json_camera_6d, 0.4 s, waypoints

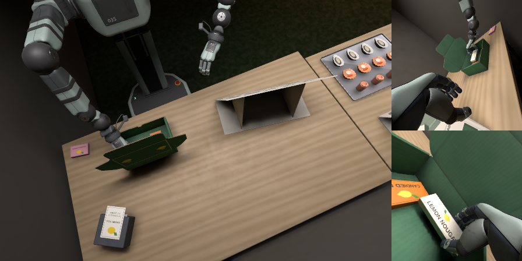R -279 110 951, 21 48 85, 54 67 -52, 35, tips 12 14 104, 18 63 105, 3 59 105, -11 56 101. L 41 -265 912, -4 57 82, 41 -74 53, 31, tips 12 -18 104, 18 -61 105, 3 -61 105, -11 -61 102. Base. Camera 1732, -6 -36 -93
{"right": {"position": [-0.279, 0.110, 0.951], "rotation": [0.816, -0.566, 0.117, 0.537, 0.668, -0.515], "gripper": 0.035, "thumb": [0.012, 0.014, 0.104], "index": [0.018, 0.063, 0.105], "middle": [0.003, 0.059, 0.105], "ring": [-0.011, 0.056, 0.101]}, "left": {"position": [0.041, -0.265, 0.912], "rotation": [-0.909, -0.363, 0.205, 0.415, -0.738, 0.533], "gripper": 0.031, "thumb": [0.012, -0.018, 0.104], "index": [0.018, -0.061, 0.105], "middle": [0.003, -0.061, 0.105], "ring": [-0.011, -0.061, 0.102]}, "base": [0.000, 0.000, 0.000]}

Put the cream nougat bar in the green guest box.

{"right": {"position": [-0.279, 0.113, 0.969], "rotation": [0.816, -0.566, 0.116, 0.537, 0.668, -0.515], "gripper": 0.020, "thumb": [0.015, 0.048, 0.093], "index": [0.017, 0.045, 0.101], "middle": [0.003, 0.047, 0.101], "ring": [-0.010, 0.052, 0.101]}, "left": {"position": [0.041, -0.265, 0.912], "rotation": [-0.909, -0.363, 0.205, 0.415, -0.738, 0.533], "gripper": 0.031, "thumb": [0.012, -0.018, 0.104], "index": [0.018, -0.061, 0.105], "middle": [0.003, -0.061, 0.105], "ring": [-0.011, -0.061, 0.102]}, "base": [0.000, 0.000, 0.000]}
